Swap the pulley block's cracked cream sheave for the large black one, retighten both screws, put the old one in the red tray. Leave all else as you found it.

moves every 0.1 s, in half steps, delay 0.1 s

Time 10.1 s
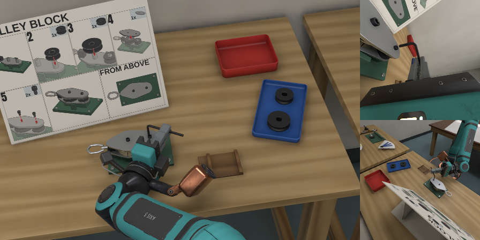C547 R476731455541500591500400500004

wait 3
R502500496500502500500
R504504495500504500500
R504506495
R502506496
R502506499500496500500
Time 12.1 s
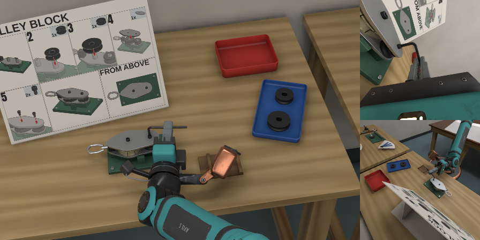C547 R476733460500499600500400499004

R499498508500470500500
hold
hold
hold
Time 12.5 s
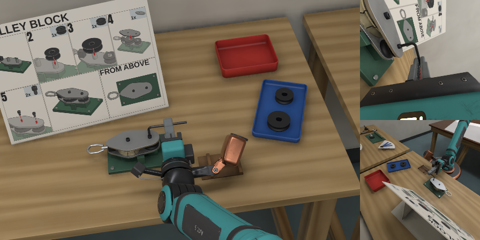C547 R476733461487500599500400500004

hold
hold
R502498496500504500500
R502498493500508500500
R502494493
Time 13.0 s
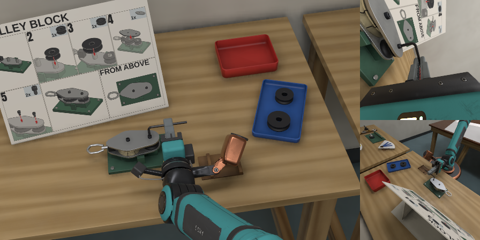C547 R476733461489499599500400499004

R502490496
R502482496
R499476496500504500500
R486474488500518500500
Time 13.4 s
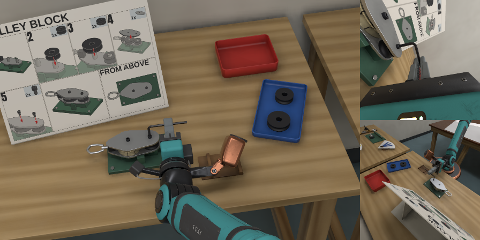C547 R476731461491500600500400500004

R470478481500536500500
R456484473500552500500
R447494468500560500500
R446506463498564501500
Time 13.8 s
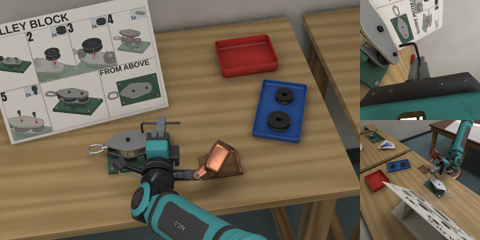C547 R470728458513499599500400499004

R448514462500562500500
R461514469500548500500
R477508480
R491502489
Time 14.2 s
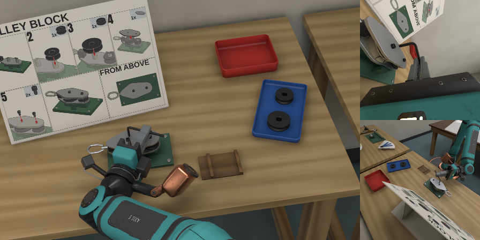C547 R463731454539500592500400500004

R499496496500504500500
hold
R500498497
hold
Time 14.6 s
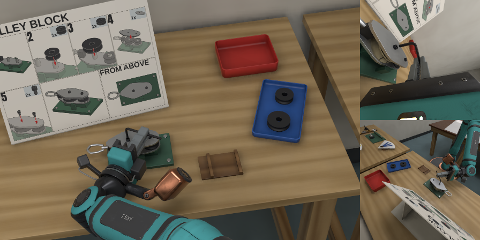C547 R463731453541500591500400500004

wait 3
R500500497500502500500
R501504494500504500500
R501506494
R501506494
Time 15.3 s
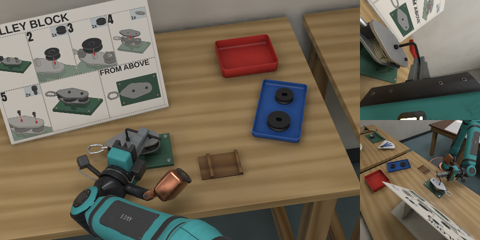C547 R463731453542500591500400500004

R502504499500498500500
R501504502500492500500
R502504503500488500500
R502500503500484500500
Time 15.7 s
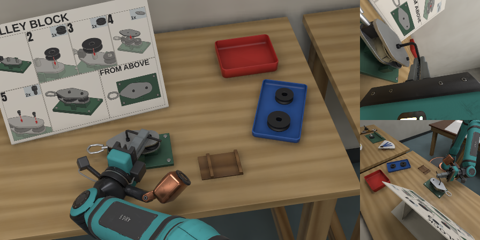C547 R463733453541500591500400500004

R502498506500480500500
R503498508500478500500
R503498510500470500500
R503498513500464500500
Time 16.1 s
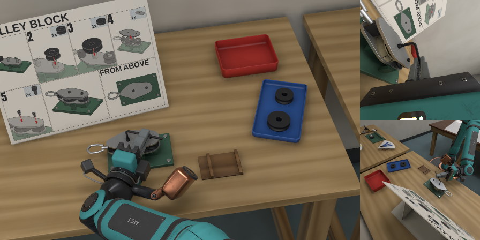C547 R463733454531500595500400500004

R499496516500460500500
R499498516500458500500
R498496514500456500500
R498498514500456500500
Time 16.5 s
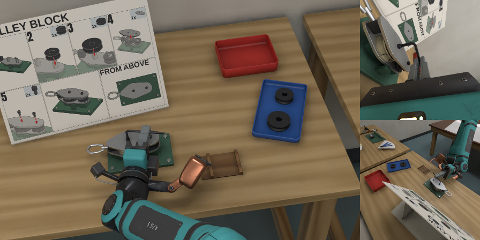C547 R463733457509500600500400500004

R497498512500462500500
R498498507500470500500
R498498504
R500498500500490500500
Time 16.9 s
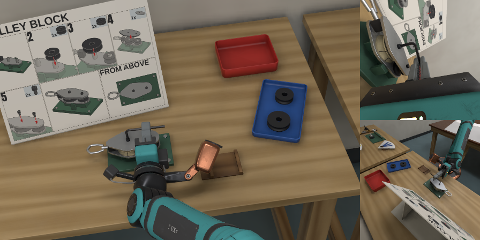C547 R463733460489500599500400500004

hold
hold
hold
hold
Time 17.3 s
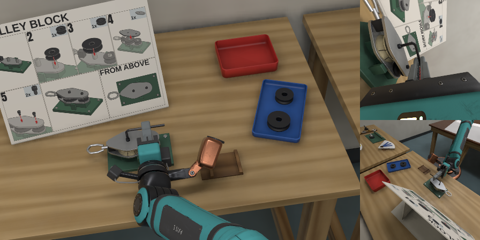C547 R462733460487500599500400500004

R502498496500504500500
R501498494500508500500
R501494494500508500500
R502490496500506500500
R500482497
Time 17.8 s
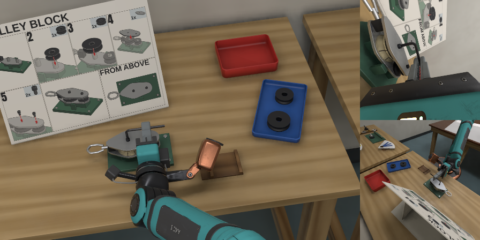C547 R463733459490500600500400500004

R505476496499506506500
R525474493496526531500
R548476490493548559500
R567482486490570581500
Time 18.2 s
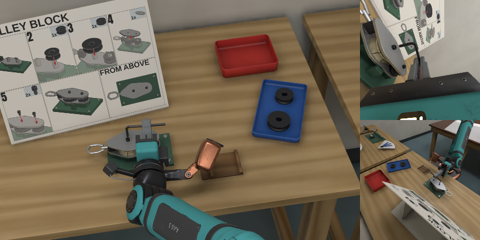C547 R465729459500501600512401501004

R576490481488580593500
R580498476489588597500
R579504471490590599500
R577510468490592599500
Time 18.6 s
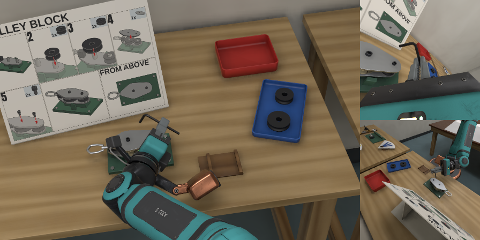C547 R477728456539515591558419489004

R574514468490592599500
R570520466492592597500
R567524466491592596500
R563528464490592594500
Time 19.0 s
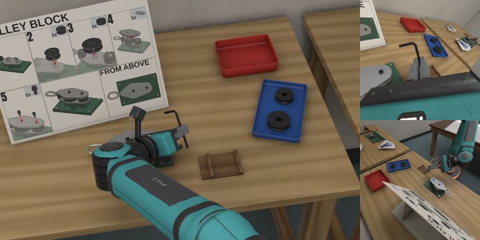C547 R488731452562546564578455457004

R559530465488590593500
R554534465486590592500
R550536466486588592500
R548540468483588592500
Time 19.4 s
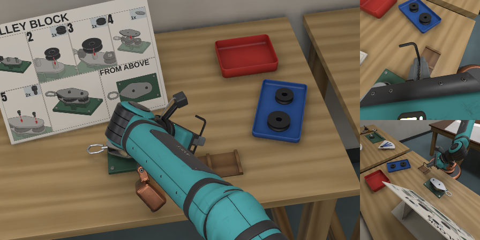C547 R497737446554578532563488423004

R544540468481584593500
R541542471478582593500
R538542473479576590500
R528542481483556569500
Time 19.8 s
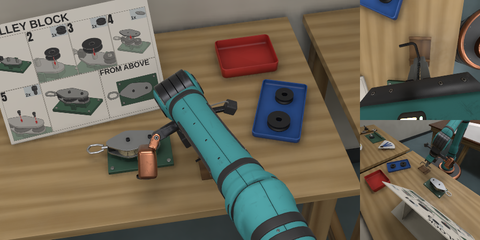C547 R503744442517598506526501403004

R517542489
R506540495496514518500
R503540498
R502534496
